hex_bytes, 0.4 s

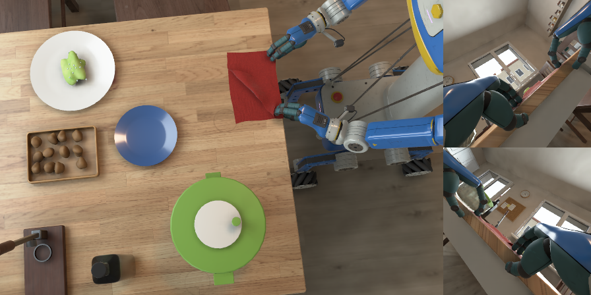R 163 1414 584, -65 64 -40, -55 -77 -34, 28, tips 15 26 124, 21 69 126, 4 69 126. L 181 1415 405, -73 64 24, 61 77 -20, 26, tips 16 -28 123, 21 -69 125, 4 -70 125. Base. Camera 2160, 0 98 21, 100 0 0

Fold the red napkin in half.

82681D7D0800800800DE38078408008017B77F98007B27F981D7ED7C9800800800D667F683E82B80082581980083B816800800800
